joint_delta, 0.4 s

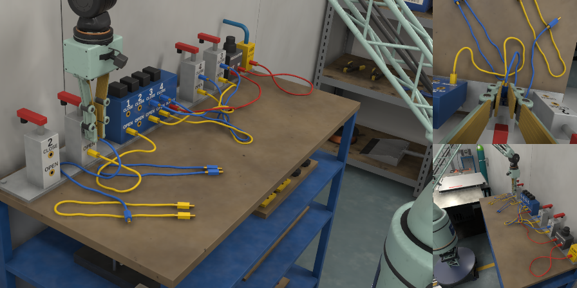R joints -11 42 90 0 49 11, 864 161 114, 0 0 -100, -1 100 0, 15. Torso joints 128. Base. Camera -29 1145 823, 42 -77 -48, -85 -52 9

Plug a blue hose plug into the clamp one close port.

R499500501500499501515 B500500500
